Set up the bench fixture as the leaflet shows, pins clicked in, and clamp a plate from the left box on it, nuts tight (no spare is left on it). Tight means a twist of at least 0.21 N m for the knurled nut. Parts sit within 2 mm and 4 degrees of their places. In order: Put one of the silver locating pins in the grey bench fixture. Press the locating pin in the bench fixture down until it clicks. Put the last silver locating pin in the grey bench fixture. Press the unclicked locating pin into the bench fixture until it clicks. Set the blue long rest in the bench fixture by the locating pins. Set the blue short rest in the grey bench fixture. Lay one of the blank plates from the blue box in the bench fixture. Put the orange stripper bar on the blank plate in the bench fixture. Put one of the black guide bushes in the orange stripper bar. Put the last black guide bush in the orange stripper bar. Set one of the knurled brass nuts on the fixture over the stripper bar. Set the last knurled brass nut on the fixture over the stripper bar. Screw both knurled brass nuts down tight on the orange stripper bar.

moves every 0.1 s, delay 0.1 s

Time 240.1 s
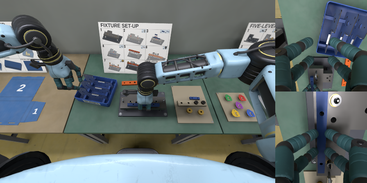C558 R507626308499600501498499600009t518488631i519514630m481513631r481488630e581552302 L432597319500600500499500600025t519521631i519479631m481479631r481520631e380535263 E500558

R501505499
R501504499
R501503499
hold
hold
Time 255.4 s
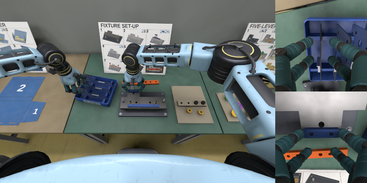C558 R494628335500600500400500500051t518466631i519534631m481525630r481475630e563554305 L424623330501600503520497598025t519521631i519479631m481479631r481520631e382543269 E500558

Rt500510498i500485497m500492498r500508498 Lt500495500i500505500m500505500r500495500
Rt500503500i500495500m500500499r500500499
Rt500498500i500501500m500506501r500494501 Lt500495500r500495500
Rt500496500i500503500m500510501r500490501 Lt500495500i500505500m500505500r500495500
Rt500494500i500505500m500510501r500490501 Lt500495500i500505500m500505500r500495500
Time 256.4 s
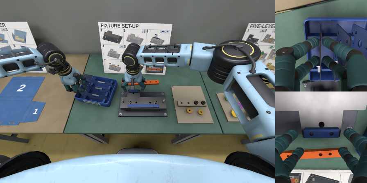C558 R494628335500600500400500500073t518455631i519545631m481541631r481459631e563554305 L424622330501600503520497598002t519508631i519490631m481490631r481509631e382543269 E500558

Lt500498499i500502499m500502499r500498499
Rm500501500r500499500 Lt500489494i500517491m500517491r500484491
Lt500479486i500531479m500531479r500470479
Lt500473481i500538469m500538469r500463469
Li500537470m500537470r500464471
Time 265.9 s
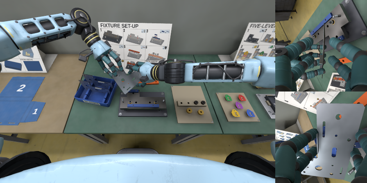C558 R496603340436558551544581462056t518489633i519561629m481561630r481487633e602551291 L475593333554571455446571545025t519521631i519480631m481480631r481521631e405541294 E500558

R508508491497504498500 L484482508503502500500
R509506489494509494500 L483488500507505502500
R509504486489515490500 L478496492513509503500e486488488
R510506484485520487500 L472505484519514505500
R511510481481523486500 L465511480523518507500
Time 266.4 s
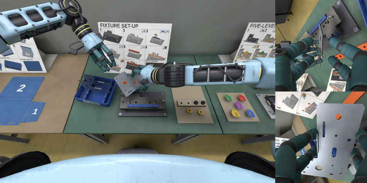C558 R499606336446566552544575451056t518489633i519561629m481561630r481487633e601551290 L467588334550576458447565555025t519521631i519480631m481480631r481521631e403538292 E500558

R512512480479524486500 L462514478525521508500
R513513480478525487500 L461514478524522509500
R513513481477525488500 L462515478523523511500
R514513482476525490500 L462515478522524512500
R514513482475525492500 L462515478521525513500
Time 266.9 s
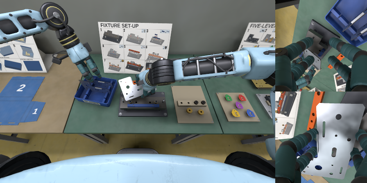C558 R505612329477588542533548418056t518488633i519561629m481560630r481487633e593548297 L451594326530592476463534586025t519520631i519480631m481480631r481521631e390535280 E500558

R514514482475525494500 L462515478520525514500
R514516483476524495500 L463515478518525515500
R512518486480520497500 L468514480515522514500
R509518490486515499500 L474513484511518512500
R506515494492509500500e497505501 L483509489507512508500
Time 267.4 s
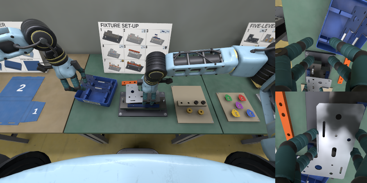C558 R511620322495599516505516401056t518488633i519561629m481560630r481487633e588550299 L435601318506600496492504600025t519520631i519480631m481480631r481521631e381538266 E500558

R503509496496504500500e497503501 L492505494504506505500
Re497500501
hold
hold
hold
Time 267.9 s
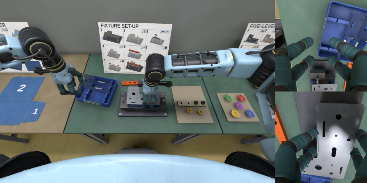C558 R512623321496599511500511401056t518488633i519561629m481560630r481487633e588552299 L432603317500600501500499600025t519520631i519480631m481480631r481521631e378540262 E500558

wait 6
R501499497501499500500
R501500496502499500500
R501501495502498500500
R501502496502498501500
R501504497
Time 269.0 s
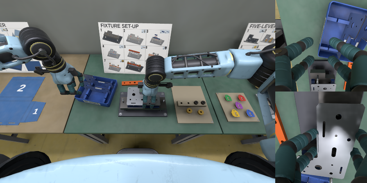C558 R512624320496599512501512401056t518488633i519561629m481560630r481487633e588552299 L432603317500600501500499600025t519520631i519480631m481480631r481521631e379540262 E500558

R501505498
R501506498
R500506499
R500506499
R500505499
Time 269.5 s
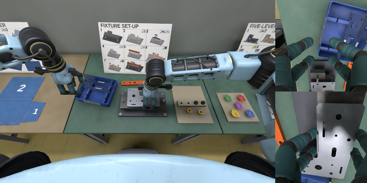C558 R512626320495599513502513401056t518488633i519561629m481560630r481487633e588553299 L432603317500600501500499600025t519520631i519480631m481480631r481521631e378540262 E500558

R501503499
hold
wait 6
Rt500485499i500507498m500506499r500490500
Rt500489497i500510497m500509497r500492499
Rt500491496i500512496m500510497
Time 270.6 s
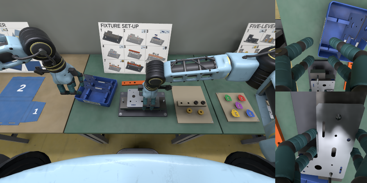C558 R512627320495599513502513401062t518484633i519563629m481562630r481484633e588554299 L432603317500600501500499600025t519520631i519480631m481480631r481521631e379540262 E500558

R501500500t500486498i500507498m500508498r500491499
Rt500492500i500502500m500503500
R501500499t500496501i500499502m500501501
Rt500502501i500499502m500501501r500498499
Rm500502500r500499499
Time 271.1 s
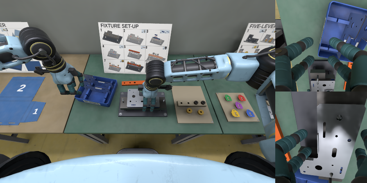C558 R512628320495599513502513401083t519471631i519571627m481571628r481474632e588554299 L432603317500600501500499600025t519520631i519480631m481480631r481521631e379540262 E500558

Ri500502500m500504499
Ri500503500m500504499
Ri500504499
Ri500503499
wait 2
R501495497
R501489496
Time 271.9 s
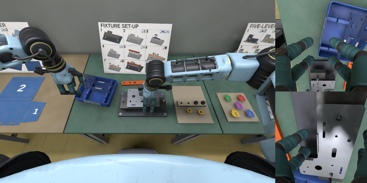C558 R512628320495599513502513401086t518473631i519575627m481576627r481473631e588554299 L432603317500600501500499600025t519520631i519480631m481480631r481521631e379540262 E500558

R501483496
R501480498
R500485499
hold
hold
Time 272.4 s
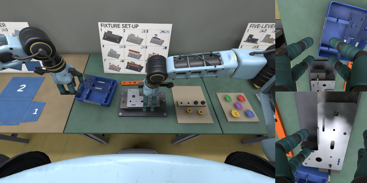C558 R512621319495599513502513401086t518473631i519575627m481576627r481473631e589551299 L432603317500600501500499600025t519520631i519480631m481480631r481521631e378540262 E500558

R501499499
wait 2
R501493499i500479504m500479504
R500485500m500478504
R499477502
R497474505i500487501m500487500
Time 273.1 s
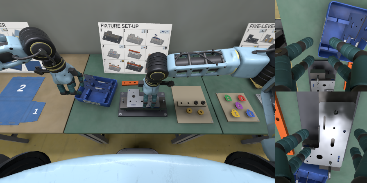C558 R512618319495599513502513401069t518473631i519559631m481558631r481473631e589550299 L432603317500600501500499600025t519520631i519480631m481480631r481521631e378540262 E500558

R493476514499500499500i500488500m500488500
R488482523498500498500i500488500m500488500
R483494535496499498500i500489500m500488500e470498512
R479506544496499498500i500488500m500488500e464504513
R476515551495499498500i500488500m500488500e455509513
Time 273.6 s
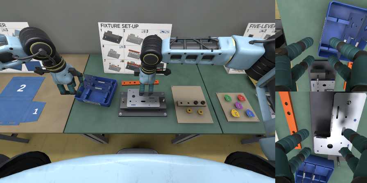C558 R508611328497599510503510401053t518473631i519542631m481542631r481473631e584547301 L432603317500600501500499600025t519520631i519480631m481480631r481521631e378540262 E500558

R475519554495499498500i500488500m500488500e447514512
R474520554496499498500t500503499i500498499m500497499r500503499e441516509
R475520552497499499500t500509498i500489498m500489498r500513497e436518504 Le501497500
R479523542498499499500t500502500i500497500m500497500r500502500e442518499
R485526531499499500500t500497501i500496501m500497501r500496501
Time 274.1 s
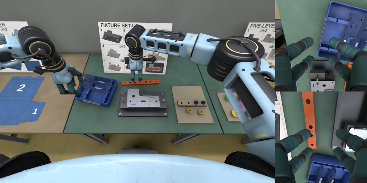C558 R498618348500600502504502400039t519476630i519531631m481530631r481476631e562552305 L432603317500600501500499600025t519520631i519480631m481480631r481521631e379540262 E500558

R492533518i500499501m500500501r500493501
R497537509
R500536503t500499500
R501531500
R502520499
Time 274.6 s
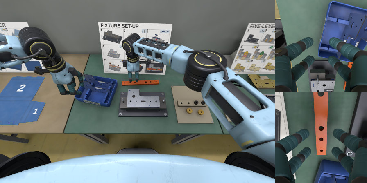C558 R494633357500600500505500400037t518473631i519527631m481527631r481473631e547561303 L432603317500600501500499600025t519520631i519480631m481480631r481521631e379539262 E500558

hold
hold
R501500498
R501500498500500500500
hold
hold
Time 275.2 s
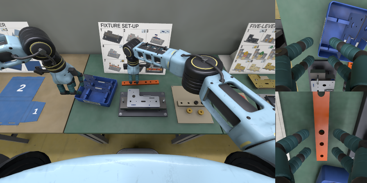C558 R494637357500600501505501400037t518473631i519527631m481527631r481473631e546563303 L432603317500600501500499600025t519520631i519480631m481480631r481521631e379539262 E500558

hold
R501509498
R501518498
R501524498
R501523499
R501516499
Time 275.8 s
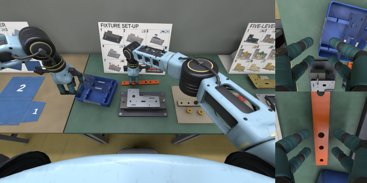C558 R494641357500600500505500400037t518473631i519527631m481527631r481473631e544566301 L432603317500600501500499600025t519520631i519480631m481480631r481521631e379539262 E500558

hold
hold
hold
hold
hold
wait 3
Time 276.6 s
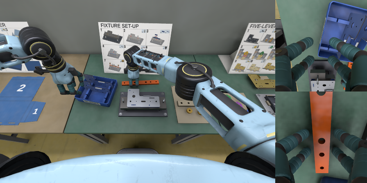C558 R494646357500600500505500400037t518473631i519527631m481527631r481473631e541568300 L432603317500600501500499600025t519520631i519480631m481480631r481521631e379539262 E500558

Rt500505500i500495500m500495500r500505500
hold
Rt500505500i500495500m500495500r500505500
R501499498t500505500i500495500m500495500r500505500
Rt500505500i500495500m500495500r500505500
Rt500503499i500494499m500494499r500505499
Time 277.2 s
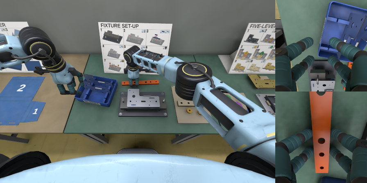C558 R494646357500600500505500400027t518479631i519522631m481522631r481479631e541568300 L432603317500600501500499600025t519520631i519480631m481480631r481521631e379539262 E500558

Rt500511495i500482493m500482493r500516493
Rt500518492i500472487m500472487r500527488
R501493498t500517493i500474488m500474488r500525489
R501483497i500473487m500473487r500525488
R502470494t500517493r500526488
R502457488e525474512
R503447480500500499500i500472487m500473487
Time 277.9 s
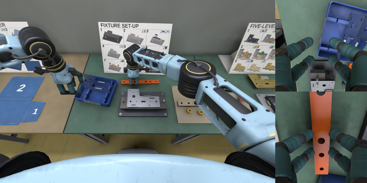C558 R493643356500600500505500400022t518481630i519520631m481519631r481482630e545566301 L432603316500600501500499600025t519520631i519480631m481480631r481521631e379539261 E500558

R503445473
R504448464499501498500
R504455455499502498500
R505461446
R505464441499502498500e528479500
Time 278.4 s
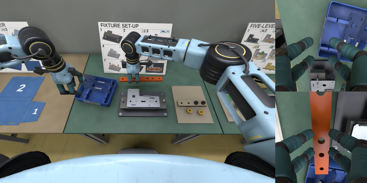C558 R494624347500600501505501400022t518481630i519519631m481519631r481482630e559554305 L432603316500600501500499600025t519520631i519480631m481480631r481521631e379539261 E500558

R505468440499502498500e522479498
R505472444499502498500
R505484450499502498500
R504498458
R503511467
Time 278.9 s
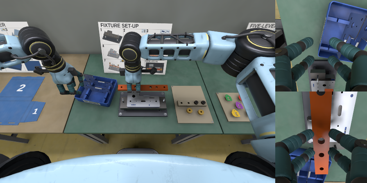C558 R496610322502600502502502400022t518481630i519519631m481519631r481482630e570546305 L432603317500600501500499600025t519520631i519480631m481480631r481521631e379539262 E500558

R502520479
R502518488
R502512494499501499500
R501504497
hold
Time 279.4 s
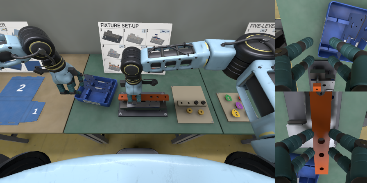C558 R497616313502600501501501400022t518481630i519519631m481519631r481482630e571549304 L432603317500600501500499600025t519520631i519480631m481480631r481521631e379539262 E500558

hold
hold
R501498499500500498500
R501499499
R501501499
R501503499
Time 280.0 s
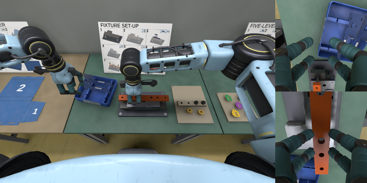C558 R497617313503600500500500400022t518481630i519519631m481519631r481482630e570550305 L432603317500600501500499600025t519520631i519480631m481480631r481521631e379539262 E500558

R501504499500500499500
R501505499
R501505499
R501506499
R501505499
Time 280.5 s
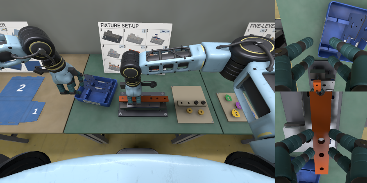C558 R497620314504600500500500400022t518481630i519519631m481519631r481482630e570551305 L432603317500600501500499600025t519520631i519480631m481480631r481521631e379539262 E500558

R501505499
R501505499
R501505498
R501505498
R501505498
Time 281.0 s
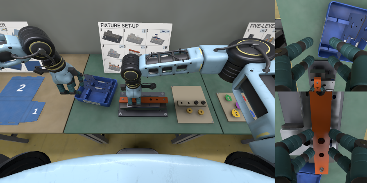C558 R497623314504600500500500400022t518481630i519519631m481519631r481482630e569553305 L432603317500600501500499600025t519520631i519480631m481480631r481521631e379539262 E500558

R501504499e499501500
Re499499500
hold
hold
hold
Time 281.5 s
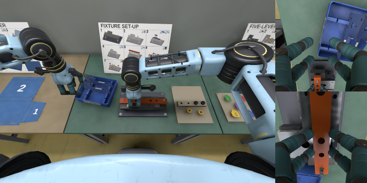C558 R497626314504600500500500400022t518481630i519519631m481519631r481481630e569554305 L432603317500600501500499600025t519520631i519480631m481480631r481521631e379539262 E500558

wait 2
R501499499t500513495i500478490m500479491r500520491
Rt500504499i500492498m500493498r500507498
Rt500499500i500501500m500501500r500499500
Rt500497500i500503500m500503500r500497500
R501499499500500500500t500497500i500503500m500503500r500497500
hold
R501500499
Rt500499500i500502500m500501500r500499500
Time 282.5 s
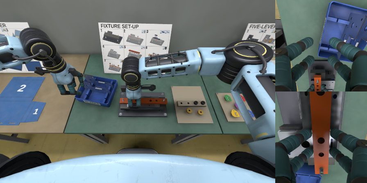C558 R497626314504600500500500400028t518478631i519522631m481522631r481478631e569554305 L432604317500600501500499600025t519520631i519480631m481480631r481521631e379539262 E500558

Rt500499500m500501500r500499500
Rr500499500
R501498499m500501500
R504490499
R508481499
R519477500501502501500t500499500
R531479501501503502500r500499500
